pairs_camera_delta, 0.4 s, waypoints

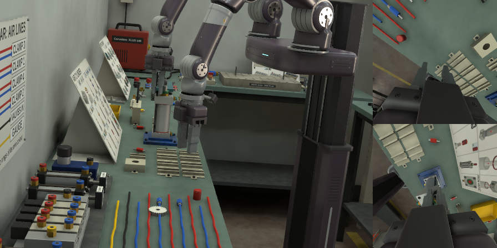R -101 -117 2036, -9 97 22, -99 -11 10, 12. L 2 62 1653, -9 97 23, -57 -24 78, 39. Base. Camera 543, 9 -97 -22

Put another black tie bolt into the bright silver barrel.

R: position x=-1 y=+7 z=+1 rotation rx=-0.1 ry=-0.1 rz=+0.0 grip=-12 | L: position x=+0 y=+1 z=+0
